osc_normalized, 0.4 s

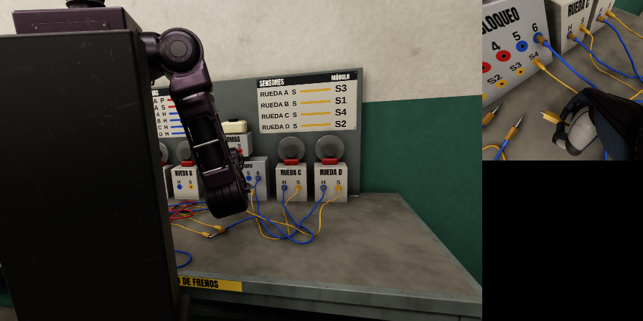R 388 -259 62, 43 49 -76, 5 -85 -52, 1, tips 14 29 90, 16 46 92, 6 38 53, -8 36 47, -18 35 43. Base. Camera -543 -204 423, 97 -11 -22, -13 -99 -7

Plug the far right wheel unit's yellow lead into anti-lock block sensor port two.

[0.040, 0.021, -0.004, 0.020, 0.006, -0.067, 1.00, 0.000, 0.000, 0.000, 0.000, 0.000, 0.000, 0.000, 0.000, 0.000, 0.000, 0.000, 0.000, 0.000, 0.000, 0.000, 0.000, 0.000, 0.000]
